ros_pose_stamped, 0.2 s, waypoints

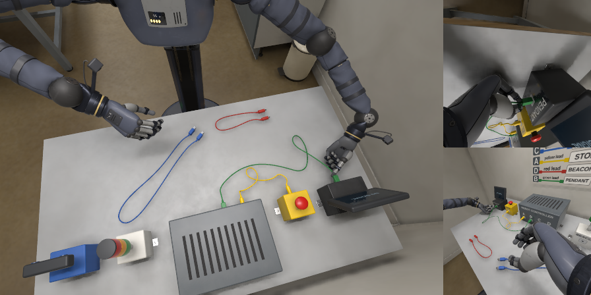R 402 -46 234, -39 57 -72, 82 57 0, 26, tips 15 26 124, 21 67 125, 4 68 125, -12 68 122, -28 70 109. L 546 566 44, 81 -58 -1, 1 0 100, 0, tips 12 -38 124, 16 -54 126, 6 -45 64, -10 -42 56, -22 -42 51. Base. Camera 751 124 826, -38 4 -92, 5 100 2
right_pose: {position: {x: 0.4023, y: -0.0462, z: 0.2337}, orientation: {x: -0.430, y: -0.822, z: -0.174, w: 0.330}}
right_gripper: {position: 0.0261}
right_thumb: {thumb_x: 0.0151, thumb_y: 0.0262, thumb_z: 0.1243}
right_index: {index_x: 0.0210, index_y: 0.0671, index_z: 0.1251}
right_middle: {middle_x: 0.0041, middle_y: 0.0675, middle_z: 0.1254}
right_ring: {ring_x: -0.0124, ring_y: 0.0679, ring_z: 0.1217}
right_little: {little_x: -0.0277, little_y: 0.0704, little_z: 0.1093}
left_pose: {position: {x: 0.5455, y: 0.5661, z: 0.0441}, orientation: {x: 0.632, y: 0.326, z: 0.320, w: 0.627}}
left_gripper: {position: 0.0000}
left_thumb: {thumb_x: 0.0122, thumb_y: -0.0384, thumb_z: 0.1242}
left_index: {index_x: 0.0161, index_y: -0.0541, index_z: 0.1263}
left_middle: {middle_x: 0.0062, middle_y: -0.0448, middle_z: 0.0636}
left_ring: {ring_x: -0.0096, ring_y: -0.0418, ring_z: 0.0562}
left_little: {little_x: -0.0217, little_y: -0.0417, little_z: 0.0512}
base: {forward: 0.0000, left: 0.0000, turn_left: 0.000}

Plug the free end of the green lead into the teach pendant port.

right_pose: {position: {x: 0.4050, y: -0.0455, z: 0.2327}, orientation: {x: -0.431, y: -0.821, z: -0.173, w: 0.331}}
right_gripper: {position: 0.0256}
right_thumb: {thumb_x: 0.0151, thumb_y: 0.0254, thumb_z: 0.1245}
right_index: {index_x: 0.0210, index_y: 0.0668, index_z: 0.1257}
right_middle: {middle_x: 0.0040, middle_y: 0.0678, middle_z: 0.1254}
right_little: {little_x: -0.0276, little_y: 0.0695, little_z: 0.1091}
left_pose: {position: {x: 0.5525, y: 0.5675, z: 0.0466}, orientation: {x: 0.628, y: 0.325, z: 0.326, w: 0.627}}
left_thumb: {thumb_x: 0.0164, thumb_y: -0.0504, thumb_z: 0.1202}
left_index: {index_x: 0.0187, index_y: -0.0396, index_z: 0.1208}
left_middle: {middle_x: 0.0062, middle_y: -0.0444, middle_z: 0.0638}
left_ring: {ring_x: -0.0097, ring_y: -0.0417, ring_z: 0.0566}
left_little: {little_x: -0.0214, little_y: -0.0416, little_z: 0.0515}
base: {forward: 0.0000, left: 0.0000, turn_left: 0.001}
